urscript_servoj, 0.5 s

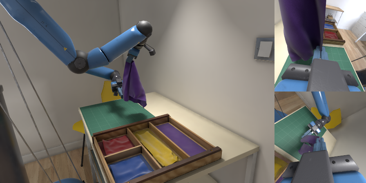R joints 2 28 89 53 -113 -127, 566 -69 1144, -8 74 -67, 54 59 60, 2. L joints -5 26 39 71 -83 -114, 524 -34 935, -10 -93 -35, -99 11 0, 6. Torso joints 822. Base. Camera 195 -1021 1286, 37 88 -31, 91 -41 -7
servoj([0.0372, 0.4909, 1.5452, 0.9307, -1.9762, -2.2250]) # right
rq_move(249) # right
servoj([-0.0879, 0.4590, 0.6845, 1.2409, -1.4420, -1.9826]) # left
rq_move(238) # left
set_torso([0.822])
set_base([0.000, 0.000, 0.0000])

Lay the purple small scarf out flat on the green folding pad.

servoj([0.0252, 0.5149, 1.5273, 0.8875, -1.9727, -2.2812]) # right
rq_move(242) # right
servoj([-0.0381, 0.3724, 0.9546, 1.0835, -1.4673, -1.8321]) # left
rq_move(254) # left
set_base([0.000, 0.000, 0.0003])
